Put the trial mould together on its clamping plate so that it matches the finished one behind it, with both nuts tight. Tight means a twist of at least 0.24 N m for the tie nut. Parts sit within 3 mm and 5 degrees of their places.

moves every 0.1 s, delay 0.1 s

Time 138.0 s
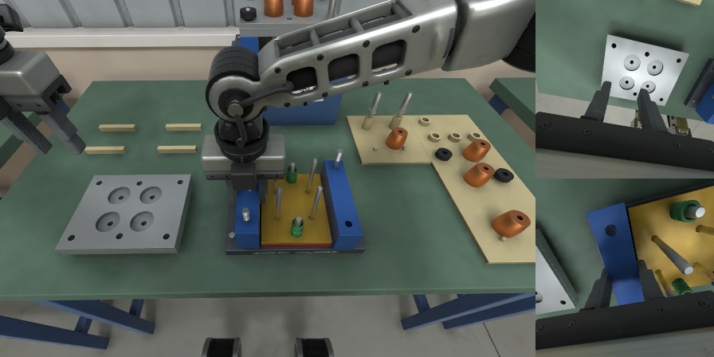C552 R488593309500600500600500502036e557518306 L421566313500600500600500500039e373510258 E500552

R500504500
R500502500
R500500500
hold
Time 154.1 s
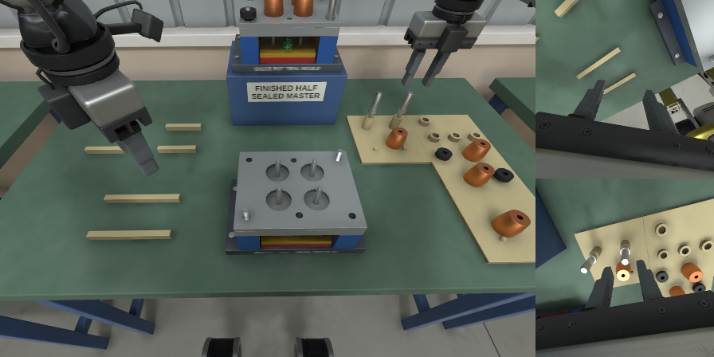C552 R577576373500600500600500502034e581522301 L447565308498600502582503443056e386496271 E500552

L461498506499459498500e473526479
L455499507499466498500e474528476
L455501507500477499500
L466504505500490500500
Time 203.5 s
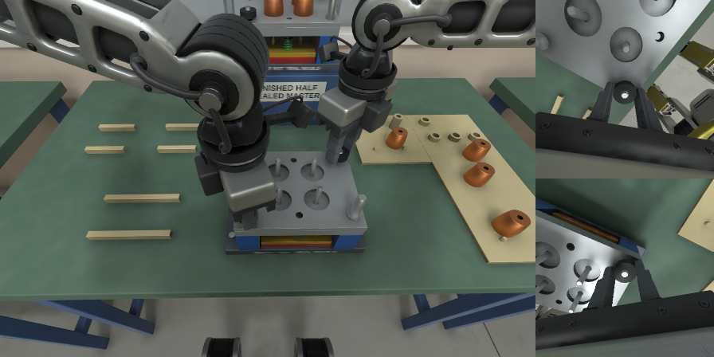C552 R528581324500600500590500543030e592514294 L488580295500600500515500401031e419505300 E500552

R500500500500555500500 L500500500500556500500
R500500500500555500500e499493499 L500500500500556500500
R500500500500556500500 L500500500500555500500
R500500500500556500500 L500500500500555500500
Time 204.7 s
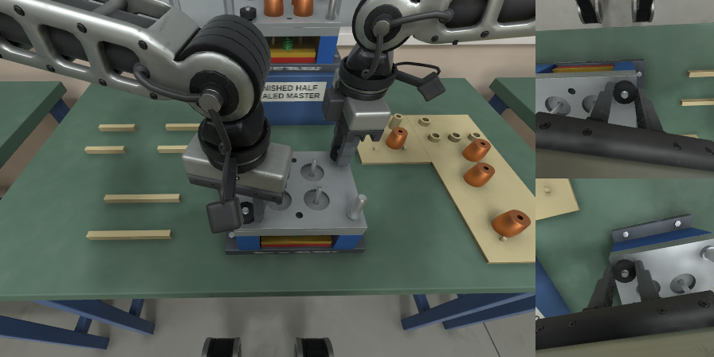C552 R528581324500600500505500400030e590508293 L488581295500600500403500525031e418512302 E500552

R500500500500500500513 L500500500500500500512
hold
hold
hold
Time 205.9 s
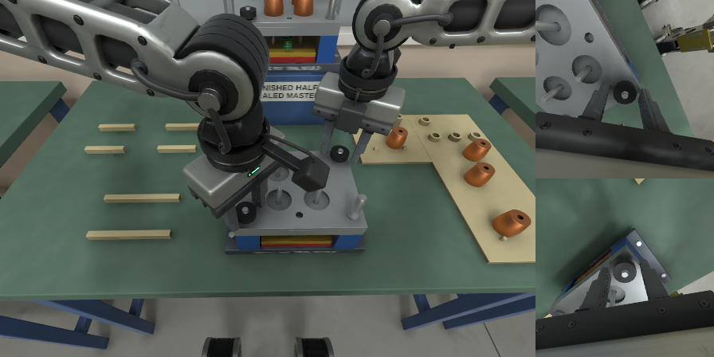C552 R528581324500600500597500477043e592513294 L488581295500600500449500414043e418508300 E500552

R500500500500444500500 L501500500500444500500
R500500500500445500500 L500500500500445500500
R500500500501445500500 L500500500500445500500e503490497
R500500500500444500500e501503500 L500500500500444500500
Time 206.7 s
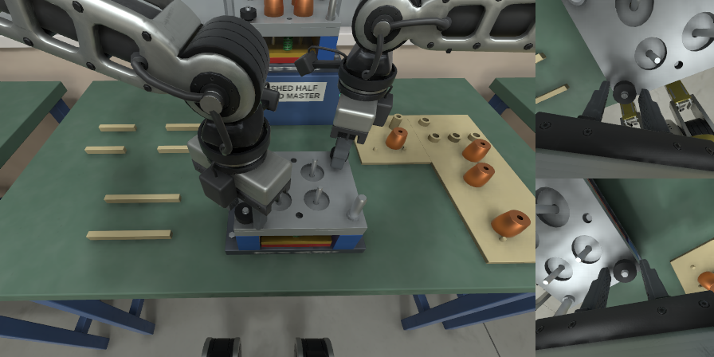C552 R528581324500600500512500599043e592517294 L488581295500600500591500459043e421500298 E500552

R500500500500444500500 L500500500500444500500
R500500500500445500500 L500500500500445500500
R500500500500457500500 L500500500500457500500
R500500500500479500500 L500500500500479500500
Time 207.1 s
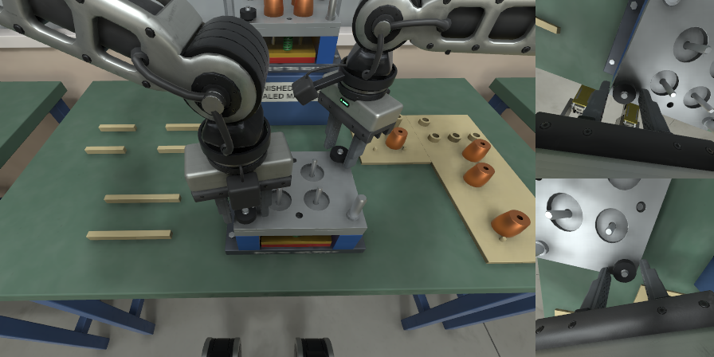C552 R527581324500600500440500580043e593518294 L488581295500600500594500534043e423495297 E500552

R500500500500495500460 L500500500500495500460
R500500500500500500460 L500500500500500500460
R500500500500500500462 L500500500500501500469
hold
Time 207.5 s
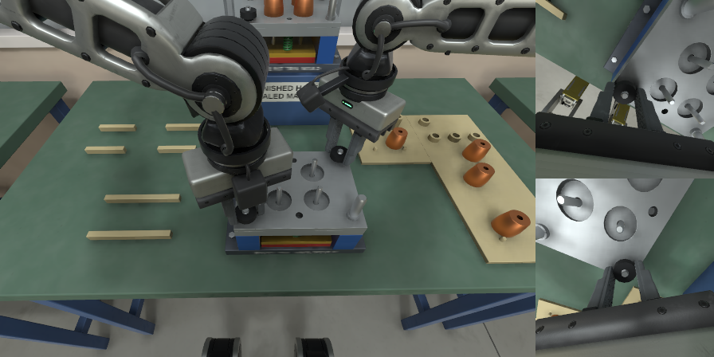C552 R528581324500600500436500577030e593519294 L488581295500600500592500538031e423495297 E500552

R500500500500513500500e499496500 L500500500500513500500e500500500
R500500500500535500500 L500500500500535500500
R500500500500550500500 L500500500500550500500
R500500500500555500500 L500500500500554500500
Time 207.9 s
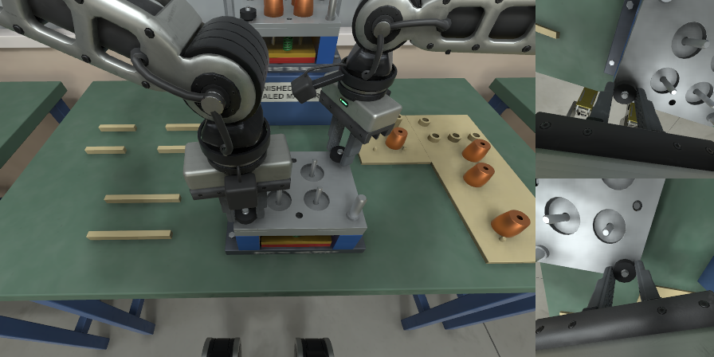C552 R528581324500600500475500597030e593517294 L488581295500600500600500494031e422498298 E500552

R500500500500556500500e500494499 L500500500500555500500
R500500500500556500500 L500500500500556500500
R500500500500556500500 L500500500500556500500e498508502
R500500500500556500500 L500500500500556500500
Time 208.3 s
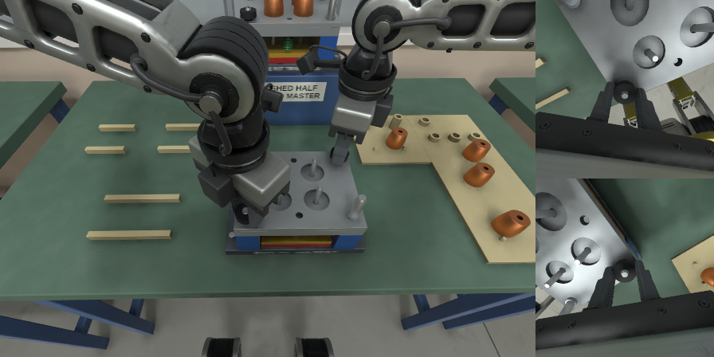C552 R528581324500600500556500583030e592515294 L488581295500600500562500422031e420502299 E500552

R500500500500555500500 L500500500500556500500
R500500500500555501500e499494499 L500500500500555500500
R500500500500556501500 L500500500500555500500
R500500500500556500500 L500500500500556500500e499506502
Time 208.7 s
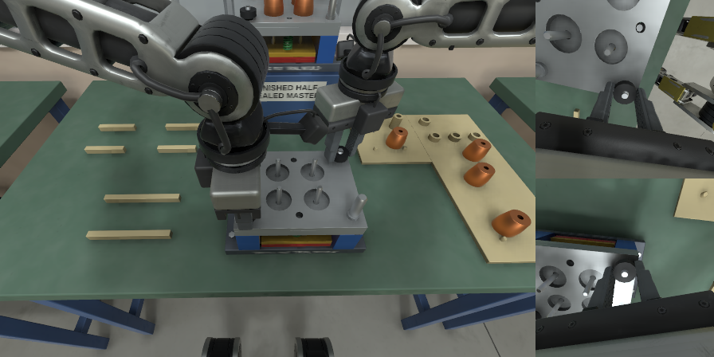C552 R528581324500600500599500513030e592513294 L488581295500600500483500401031e419507300 E500552

R500500500500556500500 L500500500500556500500
R500500500500556500500 L500500500500556500500
R500500500500555500500 L500500500500555500500
R500500500500555500500e498494499 L500500500500555500500e499505501
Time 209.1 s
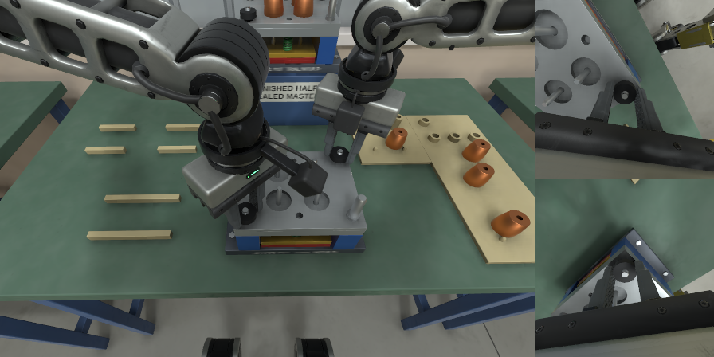C552 R528581324500600500576500435030e591512294 L488581295500600500415500447031e418510301 E500552

R500500500500556501500 L500500500500556500500
R500500500500556501500 L500500500500556500500
R500500500500543500500 L500500500500543500500
R500500500500521500500 L500500500500521500500
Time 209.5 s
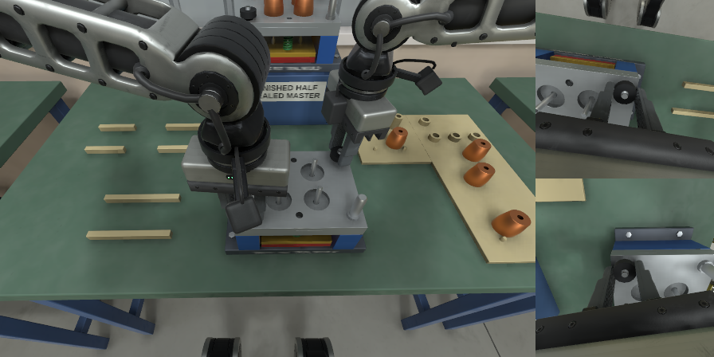C552 R528581324500600500510500400030e591510293 L488581295500600500402500521031e417513302 E500552

hold
hold
R500500500500500500513 L500500500500500500512
hold
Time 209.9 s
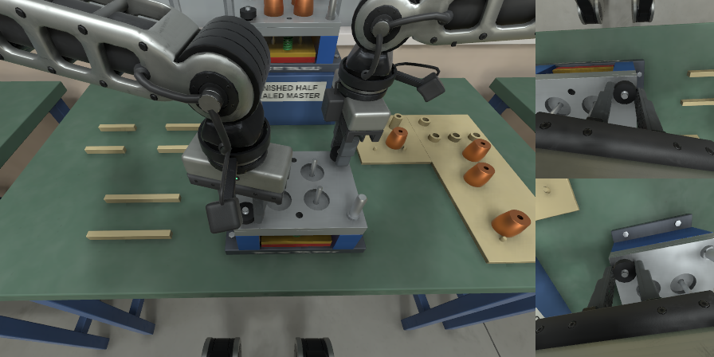C552 R528581324500600500504500400035e591510293 L488581295500600500403500526043e417513302 E500552

hold
hold
R500500500500496500500 L500500500500496500500
R500500500500476500500e500499500 L500500500500476500500e501494499
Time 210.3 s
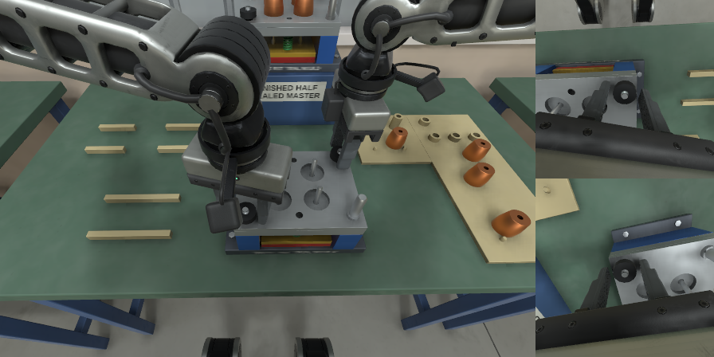C552 R528581324500600500507500400043e591510293 L488581295500600500403500523043e417513302 E500552

R500500500500455500500 L500500500500456500500
R500500500500446500500 L501500500500447500500
R500500500500445500500 L500500500500444500500
R500500500500445500500 L500500500500444500500e501491498
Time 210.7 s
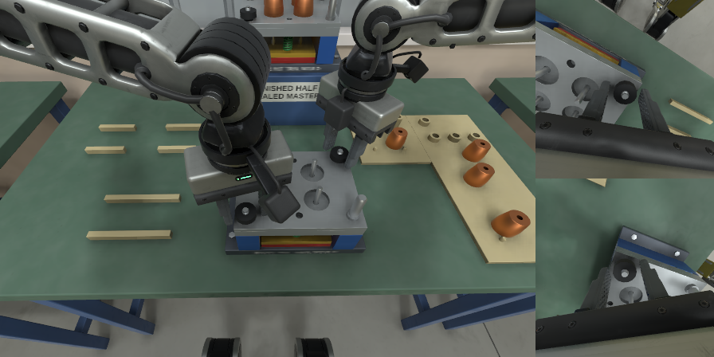C552 R528581324500600500573500431043e591512294 L488581295500600500413500451043e418510301 E500552

R500500500500445500500 L500500499500445500500
R500500500500444500500e501503500 L500500500500445500500
R500500500500444500500 L500500500500444500500
R500500500500444500500 L500500500500444500500e502492498
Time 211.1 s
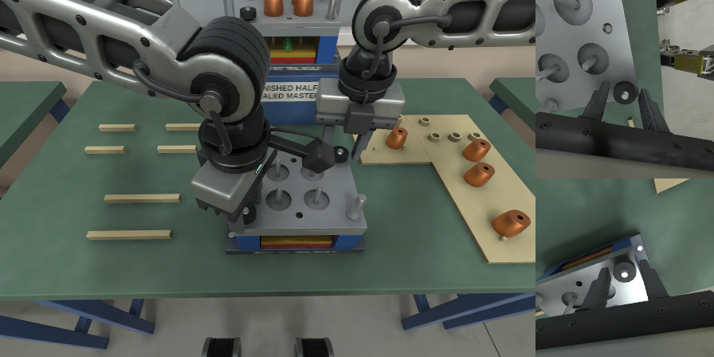C552 R527581324500600500600500509043e592513294 L488581295500600500478500402043e419507300 E500552

R500501500500445500500 L500500500500444500500
R500500500500445500500 L500500500500444500500
R500500500500444500500e501502500 L500500500500445500500e503489497
R500500500500444500500 L500499500500445500500
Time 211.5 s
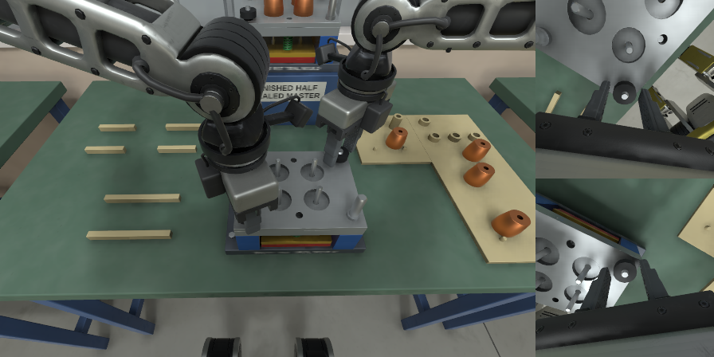C552 R528581324500600500560500580043e592516294 L488581295500600500558500419043e420503299 E500552

R500500500500445500500 L500500500500445500500
R500500500500445500500 L500500500500444500500
R500500500500444500500 L500500500500444500500e505486495
R500500500500444500500 L500500500500445500500
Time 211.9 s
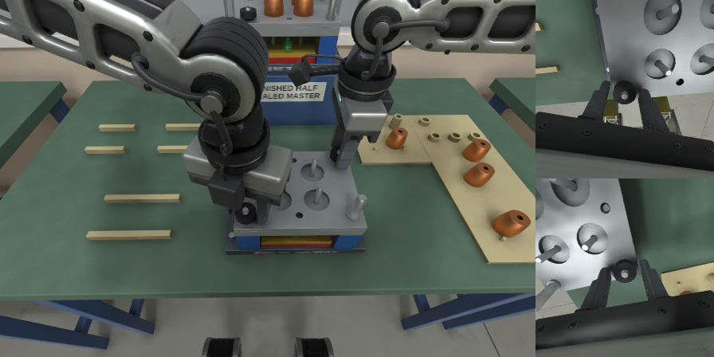C552 R528581324500600500480500598043e592518294 L488581295500600500599500489043e421498298 E500552

R500500500500449500500e500500500 L500500500500449500500
R500500500500468500500 L500500500500468500500
R500500500500488500460 L500500500500488500460
R500500500500498500460 L500500500500498500460
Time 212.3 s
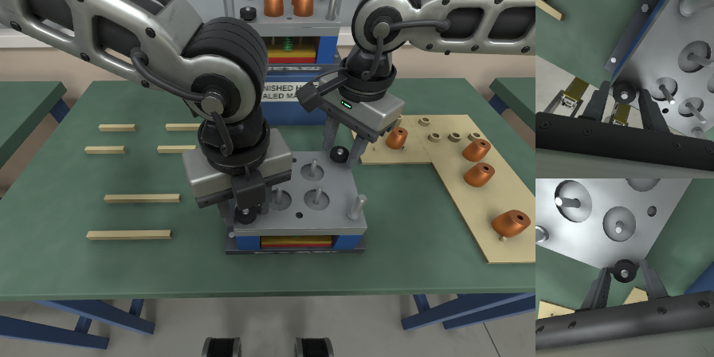C552 R527581324500600500436500576031e593518294 L488581295500600500592500538031e423495296 E500552

R500500500500501500469 L500500500500500500469
hold
R500500500500504500500 L500500500500504500500
R500500500500523500500 L500500500500524500500
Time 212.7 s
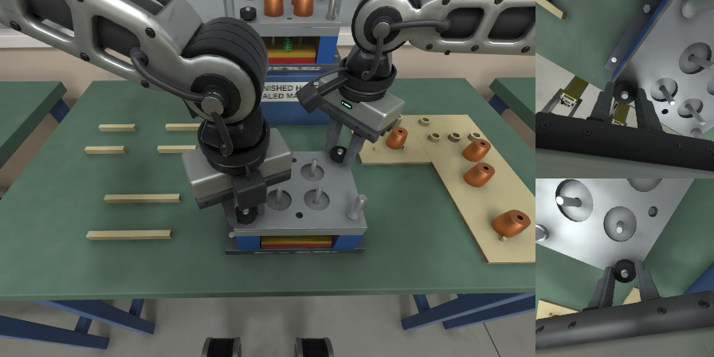C552 R527581324500600500438500578030e593518294 L488581295500600500593500537031e423495297 E500552

R500500500500544500500 L500500500500545500500
R500500500500554501500 L500500500500554500500
R500500500500556501500e500495499 L500500500500555500500
R500500500500556500500 L500500500500555500500
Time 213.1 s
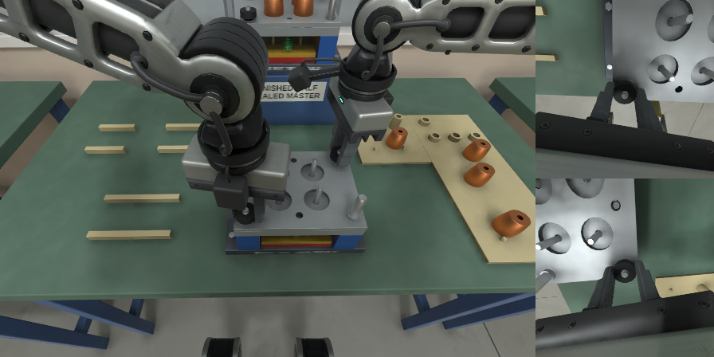C552 R527581324500600500507500600030e593517294 L488581295500600500593500464030e421500298 E500552

R500500500500555500500 L500500500500556500500e498509503
R500500500500555500500 L501500500500556500500
R500500500500556500500 L501500500500555500500
R500500500500556500500e499494499 L501500500500555500500e498507502
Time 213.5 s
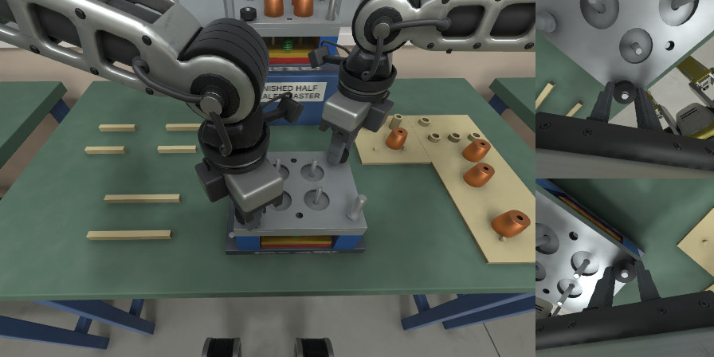C552 R528581324500600500579500561030e592516294 L488581295500600500535500406030e419505300 E500552

R500500500500555500500 L501500500500556499500
R500500500500555500500 L501500500500556499500
R500500500500556500500 L501500500500556500500
R500500500500556500500e499494499 L501500500500556500500e499505502
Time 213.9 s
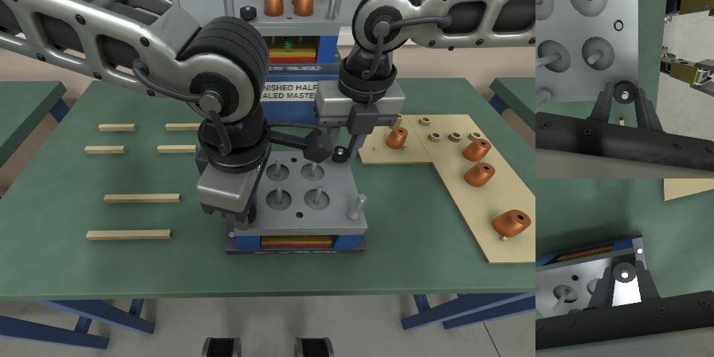C552 R528581324500600500598500482030e592513294 L488581295500600500453500412030e419508301 E500552

R500500500500556500500 L501500500500556499500
R500500500500556500500 L501500500500555499500
R500500500500555500500 L501500500500555500500
R500500500500555501500e498493499 L501500500500556500500e499505501
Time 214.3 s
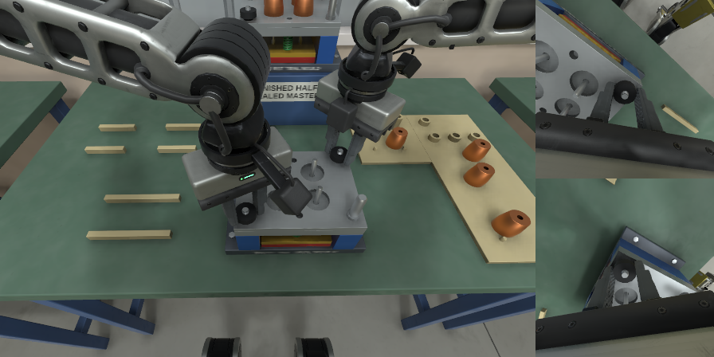C552 R528581324500600500552500415030e591511294 L488581295500600500403500476030e418511301 E500552

R500500500500552501500 L500500500500552500500
R500500500500533500500 L500500500500532500500
L500500500500512500500
hold
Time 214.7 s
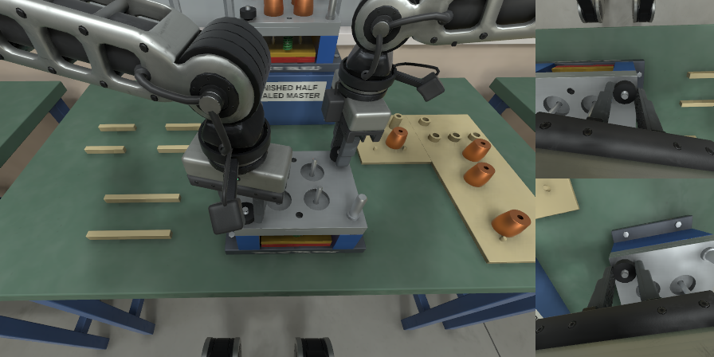C552 R528581324500600500505500400030e591509293 L488581295500600500403500525030e418513302 E500552

R500500500500500500500
R500500500500500500513 L500500500500499500513
hold
hold
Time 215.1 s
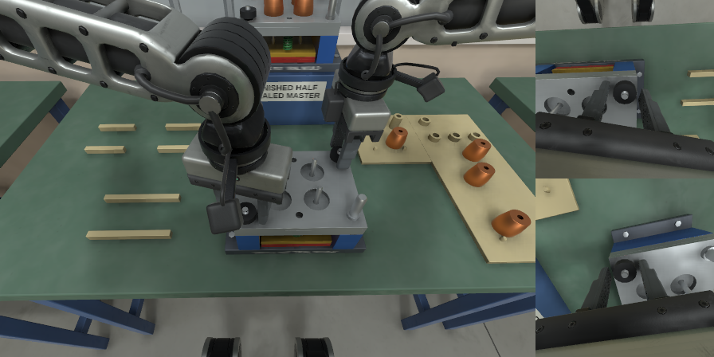C552 R528581324500600500505500400043e591509293 L488581295500600500403500525043e418513302 E500552

hold
R500500500500496500500 L500500500500497500500
R500500500500477500500 L500500500500477500500
R500500500500456500500 L500500500500456500500e501493499
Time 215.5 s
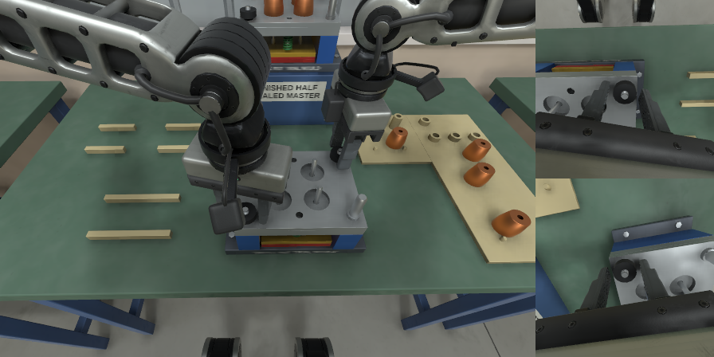C552 R528581324500600500520500402043e591510293 L488581295500600500401500511043e418512302 E500552

R500500500500446500500 L500500500500446500500
R500500500500445500500 L500500499500444500500
R500501500500445500500 L500500499500444499500e501493498
R500500500501444500500 L500500500500445499500
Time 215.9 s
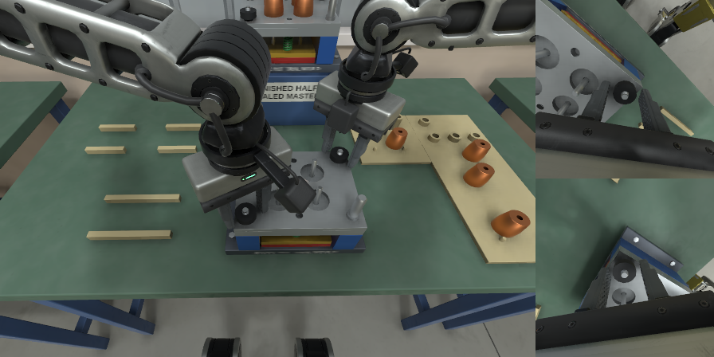C552 R528581324500600500585500448043e591513294 L488581295500600500425500434043e418509301 E500552

R500500500500444500500 L500500500500445500500
R500500500500445500500e500502500 L500499500500444500500e503491498
R500500500500445500500 L500500500500444500500
R500500500500444500500 L500500500500445500500
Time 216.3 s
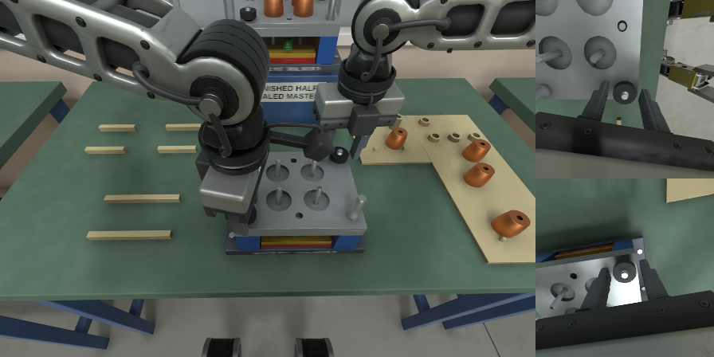C552 R528581324500600500596500529043e592514294 L488581295500600500499500400043e419506300 E500552

R500500500500444500500 L500500500500445500500e503491497
R500500500500445500500 L500500500500444500500
R500500500500445500500e501502500 L500499500500444500500
R500500500500444500500 L500500500500445500500
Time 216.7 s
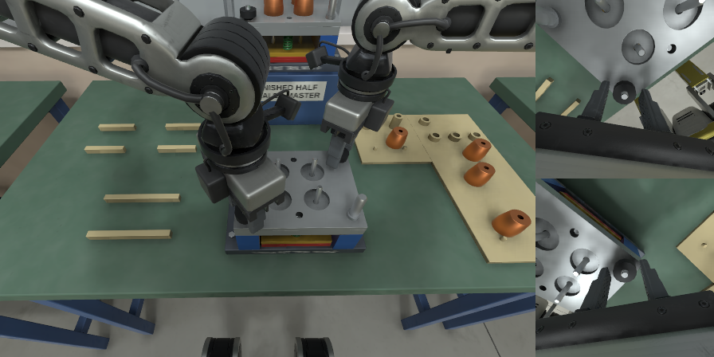C552 R528581324500600500542500591043e592516294 L488581295500600500574500433043e420502299 E500552

R500500500500444500500 L500500501500445500500
R500500500500445500500 L500500500500444500500e504488496
R500500500500445500500 L500500500500444500500
R500500500500448500500 L500500500500449500500
